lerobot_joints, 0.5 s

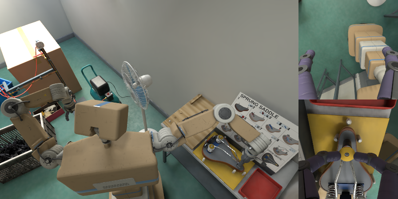R joints 151 64 63 82 63 27 -11, -59 -711 119, 0 0 -100, -55 84 0, 21, tips 0 -21 130, 0 17 130. L joints 134 34 -105 116 -84 36 -100, 331 238 264, 0 0 -100, 0 -100 0, 126, tips 0 75 146, 0 -74 147. Torso joints 495. Base. Camera -374 -193 1203, 63 -3 -77, -13 -99 -7
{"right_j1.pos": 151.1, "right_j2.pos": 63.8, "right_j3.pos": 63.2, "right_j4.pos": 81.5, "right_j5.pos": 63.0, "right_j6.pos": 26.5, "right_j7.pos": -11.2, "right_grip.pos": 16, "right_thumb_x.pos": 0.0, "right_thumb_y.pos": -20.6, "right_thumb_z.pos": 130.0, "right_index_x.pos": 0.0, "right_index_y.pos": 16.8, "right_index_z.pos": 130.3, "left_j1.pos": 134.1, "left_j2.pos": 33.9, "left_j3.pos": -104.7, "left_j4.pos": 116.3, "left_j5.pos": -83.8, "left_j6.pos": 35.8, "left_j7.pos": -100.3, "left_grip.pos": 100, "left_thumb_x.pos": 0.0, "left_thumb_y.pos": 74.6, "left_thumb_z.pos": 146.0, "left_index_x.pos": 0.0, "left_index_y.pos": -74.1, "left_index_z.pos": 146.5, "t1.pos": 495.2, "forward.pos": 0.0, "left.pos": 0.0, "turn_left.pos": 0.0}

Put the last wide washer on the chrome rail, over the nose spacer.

{"right_j1.pos": 150.0, "right_j2.pos": 64.8, "right_j3.pos": 65.3, "right_j4.pos": 81.7, "right_j5.pos": 61.5, "right_j6.pos": 25.5, "right_j7.pos": -11.7, "right_grip.pos": 5, "right_thumb_x.pos": 0.0, "right_thumb_y.pos": -17.1, "right_thumb_z.pos": 128.3, "right_index_x.pos": 0.0, "right_index_y.pos": 11.9, "right_index_z.pos": 128.0, "left_j1.pos": 134.1, "left_j2.pos": 33.8, "left_j3.pos": -104.7, "left_j4.pos": 116.3, "left_j5.pos": -83.8, "left_j6.pos": 35.9, "left_j7.pos": -100.2, "left_grip.pos": 100, "left_thumb_x.pos": 0.0, "left_thumb_y.pos": 74.6, "left_thumb_z.pos": 146.0, "left_index_x.pos": 0.0, "left_index_y.pos": -74.1, "left_index_z.pos": 146.5, "t1.pos": 495.2, "forward.pos": -0.3, "left.pos": 0.1, "turn_left.pos": 0.0}
